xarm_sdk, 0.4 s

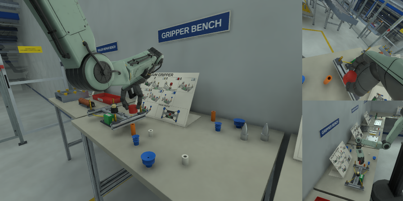R 526 0 978, 0 -1 -100, 0 100 -1, 36, tips 19 29 148, 31 84 150, 8 85 149, -14 52 67. Base. Camera -126 -319 1193, 92 31 -26, 30 -95 -7
arm.set_servo_cartesian([525.6, 0.4, 977.7, -179.5, -0.1, -179.7])
arm.set_gripper_position(267)
arm.move_thumb(19.5, 29.3, 147.8)
arm.move_index(31.0, 84.5, 149.9)
arm.move_middle(7.9, 84.7, 148.9)
arm.move_ring(-13.5, 51.5, 66.9)
base.move(0.0, 0.0, 0.0)

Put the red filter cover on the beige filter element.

arm.set_servo_cartesian([555.2, 77.5, 999.0, -180.0, -0.1, -163.5])
arm.set_gripper_position(158)
arm.move_thumb(21.4, 51.1, 141.7)
arm.move_index(29.8, 72.0, 147.3)
arm.move_middle(7.7, 74.3, 145.8)
arm.move_ring(-13.5, 51.6, 66.8)
